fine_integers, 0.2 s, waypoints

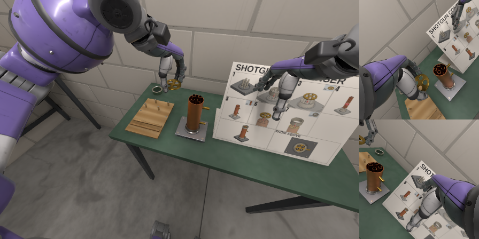R 487 -131 232, 0 0 -100, 97 26 0, 96, tips 15 -12 123, 21 106 124, 4 106 125, -13 107 122. L 479 140 239, 0 0 -100, -95 30 0, 50, tips 15 -14 125, 24 -78 125, 6 -78 125, -10 -41 62. Head 17 50. Camera 172 23 450, 62 19 -76, 29 -96 0
48688,-13107,23218,-19078,-24948,27,9600,1497,-1198,12309,2110,10566,12424,397,10620,12530,-1252,10670,12162,47901,14032,23947,-18619,25282,-31,4966,1526,-1364,12476,2389,-7847,12549,586,-7812,12543,-987,-4105,6230,2988,8667

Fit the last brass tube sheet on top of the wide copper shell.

48682,-13137,23207,-19071,-24943,13,9600,1493,-1193,12310,2112,10562,12425,393,10616,12531,-1256,10666,12164,48730,9742,23577,-18463,25286,-100,3434,1548,-1686,12462,2376,-7723,12541,587,-7573,12485,-985,-4104,6239,2989,8665
